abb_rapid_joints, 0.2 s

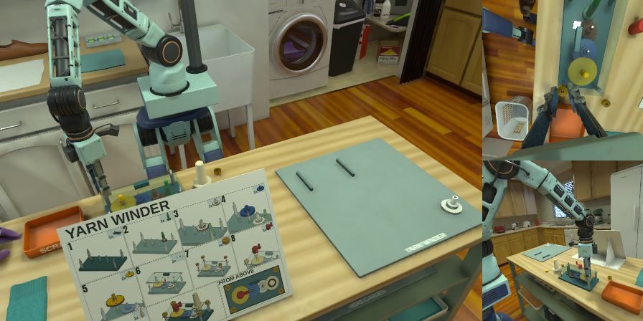R joints 65 38 37 104 -30 48 -128, 419 -294 88, 0 0 -100, 91 42 0, 23. Torso joints 380. Base. Camera 1272 -154 740, -75 25 -61, 36 93 -6
MoveAbsJ [64.8,37.9,36.6,104.3,-30.0,47.6,-128.2], vmax, fine, tool0;
g_MoveTo 23.0;
Set_torso [380.2];
Set_base [0.0,0.0,0.0];

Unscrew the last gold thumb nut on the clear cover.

MoveAbsJ [69.1,40.1,42.8,104.5,-35.4,49.4,-151.5], vmax, fine, tool0;
g_MoveTo 13.6;
Set_base [-0.1,-0.1,0.0];
